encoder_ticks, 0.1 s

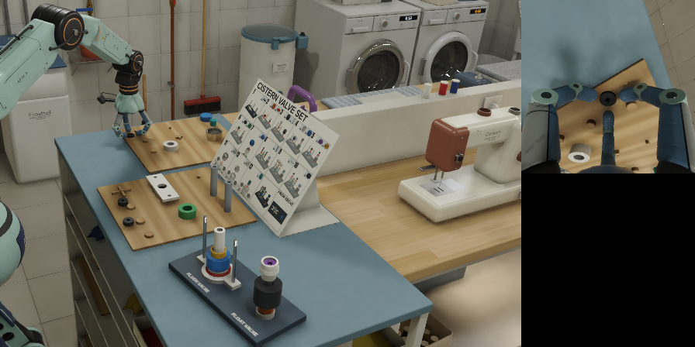R joints -40 53 69 -5 54 12, 471 409 14, 0 0 -100, 86 51 0, 36, tips 0 -26 133, 22 13 133, -22 13 133. Torso joints 300. Base. Camera 36 -1411 902, 40 78 -48, 91 -42 6
1593,2646,2834,1996,2660,2182,36,0,-26,133,22,13,133,-22,13,133,300,0,0,2048

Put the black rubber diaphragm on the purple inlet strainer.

1593,2648,2833,1995,2659,2182,36,0,-26,133,22,13,133,-22,13,133,300,0,0,2048
